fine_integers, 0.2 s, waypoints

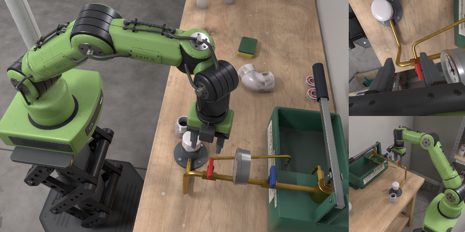R 493 -116 244, 0 0 -100, 99 -10 0, 50. Camera 480 -538 914, -9 59 -80, 99 15 0
49334,-11574,24352,23310,21039,-8,4953

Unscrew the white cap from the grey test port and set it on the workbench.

47076,-5812,20049,29159,11794,4,8064
